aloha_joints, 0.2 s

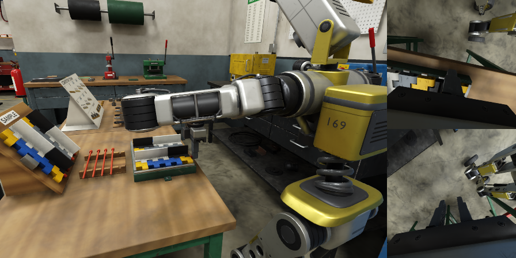R joints 86 64 -72 138 -81 101 9, 291 -215 153, 0 0 -100, -91 41 0, 28. L joints 64 79 -76 135 79 -85 -43, 297 284 43, 0 -1 -100, -99 14 0, 0. Torso joints 406. Base. Camera -355 612 412, 85 -41 -34, -43 -90 2
[1.113, 1.382, -1.325, 2.350, 1.376, -1.480, -0.748, 0.00, 1.497, 1.118, -1.258, 2.411, -1.409, 1.760, 0.158, 0.25, 0.406, 0.000, 0.000, 0.000]

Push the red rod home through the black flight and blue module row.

[1.116, 1.381, -1.322, 2.356, 1.372, -1.488, -0.736, 0.00, 1.497, 1.116, -1.258, 2.411, -1.409, 1.761, 0.159, 0.25, 0.405, 0.000, 0.000, 0.000]
